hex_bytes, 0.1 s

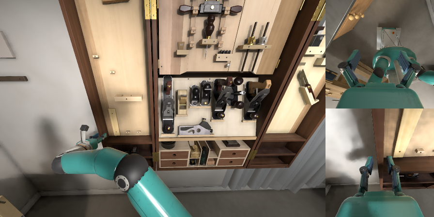R -360 406 503, -2 26 97, 100 0 2, 36. L -392 310 8, 0 100 0, 69 0 73, 96. Camera 1540, 0 42 91, 100 0 0

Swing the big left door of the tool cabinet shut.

80B7FE846800800800A0B800800800800800800000
